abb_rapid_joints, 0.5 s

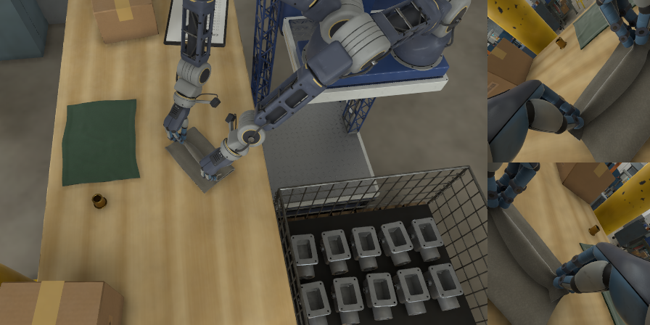R joints 99 54 16 117 -47 -24 7, 331 -598 44, 11 4 -99, 66 -75 4, 0, tips 13 32 106, 19 45 106, 3 44 106, -11 38 102. L joints -56 71 18 68 -53 6 41, 455 -521 43, -8 -6 -99, -37 93 -3, 0, tips 11 -30 106, 15 -42 105, 2 -42 105, -10 -38 103. Torso joints 667. Camera 993 -529 1049, -48 9 -87, 14 99 3
T_ROB_R: MoveAbsJ [99.1,54.5,15.9,117.3,-47.4,-23.9,6.6], vmax, fine, tool0;
T_ROB_R: g_MoveTo 0.0;
T_ROB_R: Set_thumb [13.4,32.2,105.9];
T_ROB_R: Set_index [19.0,45.1,106.3];
T_ROB_R: Set_middle [2.9,44.4,106.2];
T_ROB_R: Set_ring [-10.6,37.9,101.9];
T_ROB_L: MoveAbsJ [-56.3,70.9,17.8,68.4,-52.9,6.0,41.0], vmax, fine, tool0;
T_ROB_L: g_MoveTo 0.0;
T_ROB_L: Set_thumb [11.0,-30.0,105.6];
T_ROB_L: Set_index [14.6,-41.7,105.0];
T_ROB_L: Set_middle [2.4,-42.1,105.0];
T_ROB_L: Set_ring [-10.4,-38.0,102.5];
Set_torso [667.1];

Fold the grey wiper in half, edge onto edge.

T_ROB_R: MoveAbsJ [97.9,57.0,15.3,114.7,-46.8,-24.0,6.2], vmax, fine, tool0;
T_ROB_R: Set_thumb [14.3,50.9,98.7];
T_ROB_R: Set_index [16.8,34.4,102.0];
T_ROB_R: Set_middle [3.9,37.4,103.2];
T_ROB_R: Set_ring [-10.5,37.8,101.9];
T_ROB_L: MoveAbsJ [-55.6,74.5,20.2,63.9,-53.3,7.6,38.7], vmax, fine, tool0;
T_ROB_L: Set_thumb [14.2,-51.0,97.8];
T_ROB_L: Set_index [16.4,-31.5,100.9];
T_ROB_L: Set_middle [3.3,-38.1,102.8];
T_ROB_L: Set_ring [-10.4,-37.9,102.5];
